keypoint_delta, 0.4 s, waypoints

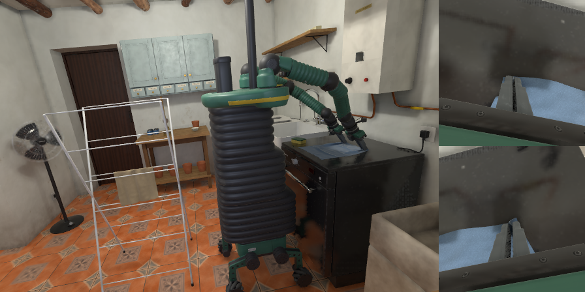R 866 472 1288, 55 83 8, 14 0 -99, 7. L 840 472 1464, 55 83 8, 14 0 -99, 2. Base. Camera 1340, -3 27 96, 99 10 0

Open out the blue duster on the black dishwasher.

R499502501504498494503498503 L501502501499499504500499495 B500500500
